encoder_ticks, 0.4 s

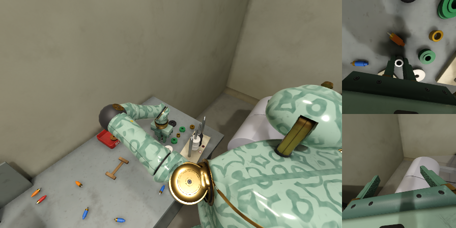R joints 26 4 13 144 148 107 144, 520 -342 1007, 92 -20 -34, -21 -98 2, 110. L joints -57 133 43 105 -101 67 -5, 494 292 814, 0 1 -100, -60 -80 0, 21. Torso joints 241. Base. Camera -115 312 1594, 72 -8 -69, -11 -99 1
2344,2088,2201,3683,3727,3260,3690,110,1398,3560,2537,3241,896,2806,1986,21,241,0,0,2048

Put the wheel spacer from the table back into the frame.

2343,2088,2201,3683,3727,3260,3690,110,1449,3553,2535,3260,915,2843,1966,0,241,0,0,2048
